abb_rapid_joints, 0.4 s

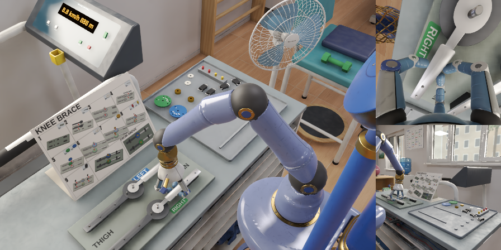R joints -31 32 -5 108 8 48 22, 419 201 30, -15 -1 -99, 99 -3 -15, 25, tips 0 -29 134, 12 11 129, -11 12 129. Torso joints 538. Base. Camera -87 742 1138, 44 -53 -72, -76 -65 1
MoveAbsJ [-31.4,32.3,-5.5,108.0,8.5,48.0,22.2], vmax, fine, tool0;
g_MoveTo 24.8;
Set_thumb [0.0,-28.8,134.0];
Set_index [12.1,11.3,128.9];
Set_middle [-10.8,11.6,129.5];
Set_torso [538.2];
Set_base [0.0,0.0,0.0];

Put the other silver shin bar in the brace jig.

MoveAbsJ [-31.4,32.3,-5.4,108.1,8.5,48.0,22.2], vmax, fine, tool0;
g_MoveTo 48.4;
Set_thumb [0.0,-32.0,132.3];
Set_index [26.2,16.3,132.1];
Set_middle [-27.2,15.9,131.7];
Set_base [0.0,-0.1,0.0];
